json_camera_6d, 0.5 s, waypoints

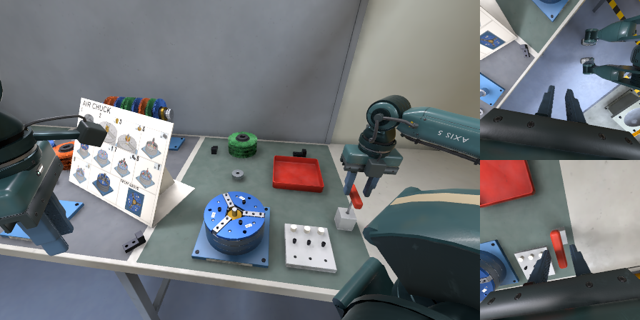R 298 77 558, 0 82 57, 99 8 -12, 37. L -248 104 300, 0 82 57, 37 53 -76, 22. Base. Head -37 34. Camera 514, 0 -82 -57
{"right": {"position": [0.298, 0.077, 0.558], "rotation": [0.139, -0.560, 0.817, 0.990, 0.076, -0.116], "gripper": 0.037}, "left": {"position": [-0.248, 0.104, 0.300], "rotation": [0.930, -0.208, 0.305, 0.369, 0.528, -0.765], "gripper": 0.022}, "base": [0.000, 0.000, 0.000], "head": [-0.648, 0.602]}

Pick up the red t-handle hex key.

{"right": {"position": [0.298, 0.130, 0.596], "rotation": [0.136, -0.563, 0.815, 0.991, 0.069, -0.118], "gripper": 0.037}, "left": {"position": [-0.248, 0.103, 0.299], "rotation": [0.929, -0.208, 0.305, 0.369, 0.528, -0.765], "gripper": 0.022}, "base": [0.000, 0.000, 0.000], "head": [-0.647, 0.602]}
